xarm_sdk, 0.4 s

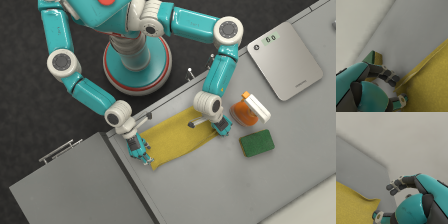R 449 227 62, 25 49 -84, 81 37 45, 32, tips 10 10 82, 16 52 82, 4 52 83, -7 27 43, -14 26 39. L 328 421 17, 2 3 -100, -56 -83 -4, 18, tips 10 -17 82, 16 -45 83, 5 -45 83, -6 -27 43, -14 -26 39. Camera 387 272 1008, -8 -2 -100, -22 97 0
right.set_servo_cartesian([449.5, 227.2, 62.0, 151.7, -17.8, 123.7])
right.set_gripper_position(427)
right.move_thumb(10.3, 10.0, 82.1)
right.move_index(15.8, 51.7, 82.3)
right.move_middle(4.2, 51.8, 82.8)
right.move_ring(-6.6, 26.8, 43.1)
right.move_little(-14.3, 25.8, 39.4)
left.set_servo_cartesian([328.1, 420.8, 17.4, -178.0, 0.3, -33.8])
left.set_gripper_position(244)
left.move_thumb(10.0, -16.8, 81.6)
left.move_index(15.6, -45.0, 82.6)
left.move_middle(4.5, -44.9, 83.1)
left.move_ring(-6.4, -26.6, 43.4)
left.move_little(-13.9, -25.6, 39.4)

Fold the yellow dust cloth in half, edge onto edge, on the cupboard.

right.set_servo_cartesian([449.5, 227.4, 61.7, 151.7, -17.8, 123.7])
right.set_gripper_position(425)
right.move_thumb(10.2, 10.3, 82.1)
right.move_index(15.9, 51.0, 82.4)
right.move_middle(4.2, 52.0, 82.8)
right.move_ring(-6.6, 26.9, 43.2)
right.move_little(-14.1, 26.3, 39.0)
left.set_servo_cartesian([326.8, 419.8, 16.0, -178.0, 0.3, -33.8])
left.set_gripper_position(249)
left.move_thumb(10.1, -16.7, 81.6)
left.move_index(15.6, -45.1, 82.5)
left.move_middle(4.5, -44.4, 83.2)
left.move_ring(-6.5, -26.6, 43.5)
left.move_little(-13.5, -25.5, 39.1)
